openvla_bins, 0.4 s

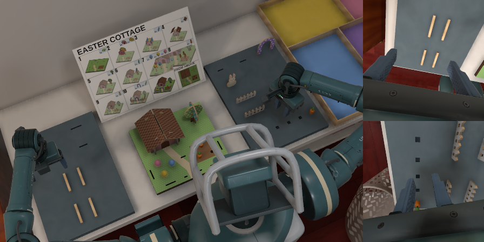R 340 -40 1706, 3 47 88, -63 -67 38, 30. L -400 150 1524, 4 47 88, 91 -38 16, 90. Base. Camera 1614, -4 -47 -88

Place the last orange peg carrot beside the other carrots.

196 111 143 128 129 127 69 128 128 128 128 128 128 208 128 128 128
